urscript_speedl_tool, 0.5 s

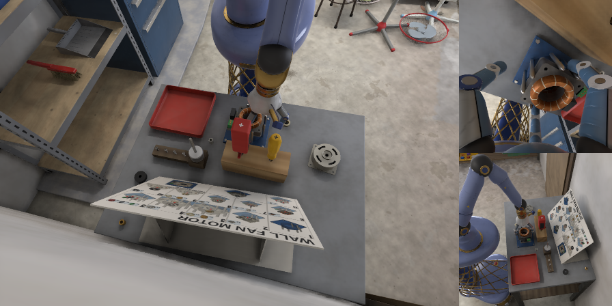R 64 618 403, -6 100 1, -97 -6 23, 111, tips 0 -60 147, 57 33 147, -56 32 147. Base. Camera 688, -4 90 43, 100 5 0

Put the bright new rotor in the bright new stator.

speedl(in_tool([0.000, 0.001, -0.027, 0.00, 0.00, 0.00]), a=5)
rq_move(65)
set_thumb([0.000, 0.000, 0.000])
set_index([-0.005, -0.003, 0.000])
set_middle([0.003, -0.003, 0.000])
set_base([0.000, 0.000, 0.000])
